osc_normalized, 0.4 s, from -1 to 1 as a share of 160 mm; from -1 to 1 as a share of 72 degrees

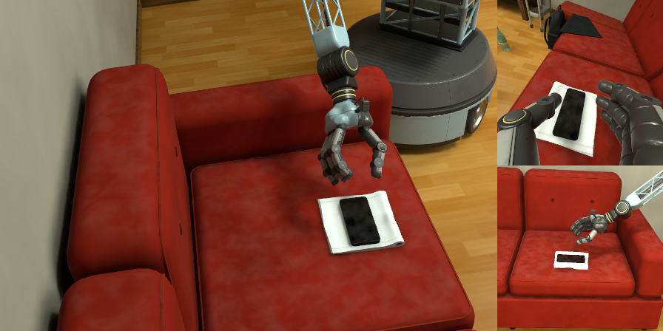R 929 299 517, 59 58 -57, 78 -60 20, 62, tips 0 -46 176, 30 39 178, 0 39 178, -30 52 178. Camera 1915 838 1551, -55 -50 -67, -61 79 -9

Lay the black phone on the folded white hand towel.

[-0.057, -0.054, 0.197, 0.000, 0.000, 0.000, -0.07, 0.000, -0.018, 0.000, 0.000, 0.031, -0.002, 0.000, 0.035, -0.002, 0.000, 0.017, 0.002]
